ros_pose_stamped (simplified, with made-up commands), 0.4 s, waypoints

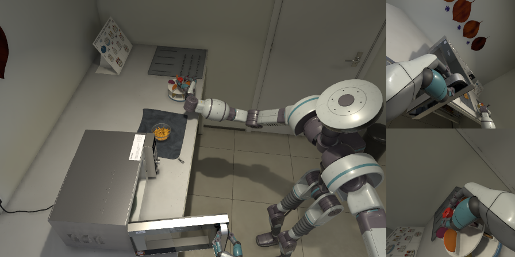R 592 -897 121, 54 -84 -12, -84 -54 0, 76, tips 31 33 155, 31 87 155, 6 172 141. L 607 264 223, -6 -100 -8, -100 6 1, 0, tips 20 -45 151, 33 -69 153, 8 -62 148. Base. Camera 858 754 1439, -15 -66 -73, -98 20 2
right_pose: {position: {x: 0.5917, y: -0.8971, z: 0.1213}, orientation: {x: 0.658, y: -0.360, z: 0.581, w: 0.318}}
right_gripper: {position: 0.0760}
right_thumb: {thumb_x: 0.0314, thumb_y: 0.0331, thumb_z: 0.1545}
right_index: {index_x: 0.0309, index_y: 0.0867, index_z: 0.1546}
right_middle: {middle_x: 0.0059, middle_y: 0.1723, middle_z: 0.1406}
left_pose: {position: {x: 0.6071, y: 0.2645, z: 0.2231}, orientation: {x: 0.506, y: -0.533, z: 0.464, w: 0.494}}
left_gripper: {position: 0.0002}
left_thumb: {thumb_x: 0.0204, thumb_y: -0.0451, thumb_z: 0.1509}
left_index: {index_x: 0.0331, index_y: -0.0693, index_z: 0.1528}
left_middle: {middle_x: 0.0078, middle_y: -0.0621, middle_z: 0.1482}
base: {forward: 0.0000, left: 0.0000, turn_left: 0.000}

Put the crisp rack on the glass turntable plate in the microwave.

right_pose: {position: {x: 0.5916, y: -0.8970, z: 0.1220}, orientation: {x: 0.657, y: -0.360, z: 0.581, w: 0.318}}
right_gripper: {position: 0.0587}
right_thumb: {thumb_x: 0.0325, thumb_y: 0.0618, thumb_z: 0.1470}
right_index: {index_x: 0.0309, index_y: 0.0687, index_z: 0.1496}
left_pose: {position: {x: 0.6069, y: 0.2651, z: 0.2211}, orientation: {x: 0.508, y: -0.532, z: 0.467, w: 0.490}}
left_gripper: {position: 0.0000}
left_thumb: {thumb_x: 0.0214, thumb_y: -0.0601, thumb_z: 0.1469}
left_index: {index_x: 0.0312, index_y: -0.0553, index_z: 0.1478}
left_middle: {middle_x: 0.0078, middle_y: -0.0535, middle_z: 0.1431}
base: {forward: -0.0001, left: 0.0003, turn_left: 0.000}
